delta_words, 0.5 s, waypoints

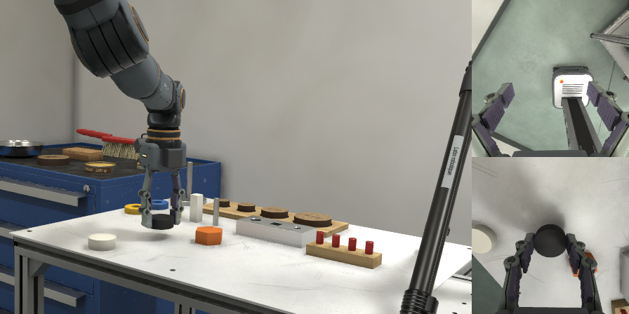R -131 283 1203, 0 100 0, 81 0 59, 48. L -805 171 1122, 0 100 0, 98 0 19, 106. Camera 326, 1 13 99, 100 -5 0

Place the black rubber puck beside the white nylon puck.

R left 10 up 3 near 89 tipaway 0 close 17 L right 0 tipaway 0
